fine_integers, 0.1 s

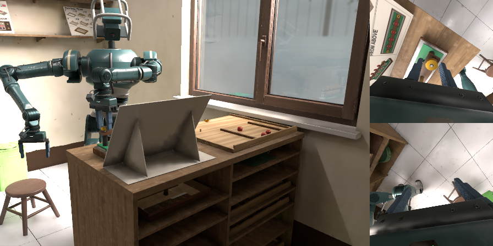R 281 -380 683, 0 0 -100, 0 -100 0, 110. L 591 2 910, 0 1 -100, -64 -77 -1, 42. Base. Camera 1866 144 1244, -96 14 -25, 15 99 2
28107,-38046,68346,-31415,8,0,11000,59138,227,90977,-29447,10639,64,4228,0,0,0

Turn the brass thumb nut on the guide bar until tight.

28110,-38043,68346,-31416,12,0,11000,59144,195,90925,-30576,6769,84,4228,2,-2,0
